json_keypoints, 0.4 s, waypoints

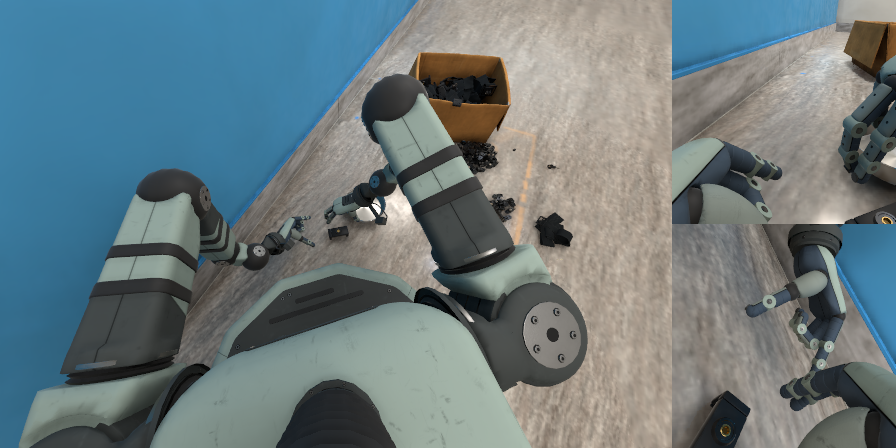R 429 -141 86, 0 0 -100, 29 96 0, 81, tips 13 -9 104, 20 87 105, 6 87 105, -9 34 55. L 430 -30 74, -9 -77 -63, -99 11 0, 60, tips 13 11 103, 13 -88 104, 5 -37 62, -9 -34 56. Head -17 63. Camera 113 -19 725, 43 -13 -89, -30 -96 0
{"right": {"points": [429.3, -140.8, 205.5, 414.9, -188.9, 85.5, 444.0, -92.6, 85.6], "thumb": [12.8, -8.8, 103.6], "index": [19.9, 87.0, 105.0], "middle": [5.8, 87.2, 105.3], "ring": [-8.8, 34.2, 55.1]}, "left": {"points": [440.2, 62.8, 149.1, 390.2, -25.6, 73.8, 469.8, -34.3, 73.6], "thumb": [12.7, 10.6, 103.2], "index": [12.9, -87.6, 104.3], "middle": [5.3, -36.5, 62.4], "ring": [-8.6, -34.1, 55.8]}, "head": [-0.300, 1.099]}

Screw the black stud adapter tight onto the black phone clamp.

{"right": {"points": [472.1, -236.2, 211.2, 439.1, -271.2, 90.3, 510.3, -200.1, 92.2], "thumb": [12.7, -8.9, 104.4], "index": [19.8, 87.1, 105.4], "middle": [5.7, 88.0, 105.2], "ring": [-8.8, 34.2, 54.5]}, "left": {"thumb": [12.6, 10.3, 103.3], "index": [13.2, -89.0, 104.2], "middle": [5.3, -36.2, 62.4], "ring": [-8.6, -34.1, 55.7]}}
